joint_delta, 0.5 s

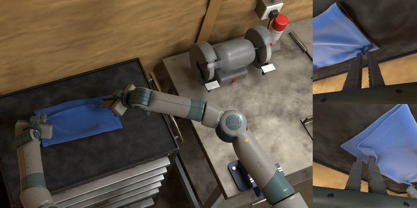R joints 95 -5 -96 51 83 -53 25, 840 193 1004, 50 37 -78, -59 81 0, 12. L joints -65 133 41 67 145 -30 -36, 855 448 1006, 64 -31 -71, 43 90 0, 12. Torso joints 663. Camera -18 534 2753, 39 -27 -88, -38 -92 12

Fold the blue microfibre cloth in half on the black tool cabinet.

R501518500523496499505528 L489495515478505481482527
